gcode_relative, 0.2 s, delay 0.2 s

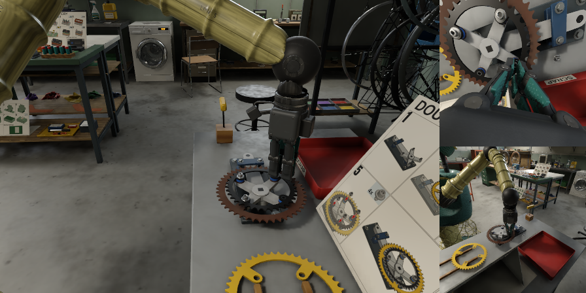R 591 -552 967, -1 0 -100, 100 5 -1, 8. Base. Camera 75 -714 1312, 74 47 -48, 53 -85 0

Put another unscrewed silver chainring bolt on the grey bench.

G91 G1 X4.2 Y4.7 Z0.1 A0.2 B0.2 C25.2 S5.8
